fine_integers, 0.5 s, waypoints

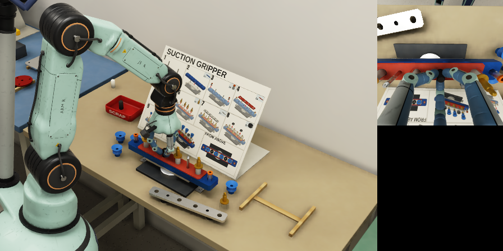R 312 -9 931, -1 0 -100, 24 97 0, 10, tips 0 -12 146, 12 7 146, -12 7 146. Base. Camera -428 -1112 1966, 49 65 -58, 81 -59 2
31229,-942,93113,-3809,-31123,-27,1050,0,-1171,14587,1213,678,14594,-1223,710,14587,0,0,0

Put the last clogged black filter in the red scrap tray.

31292,-362,96139,-3810,-31123,-27,0,0,-466,14183,210,72,13993,-309,200,13981,7,-4,-1
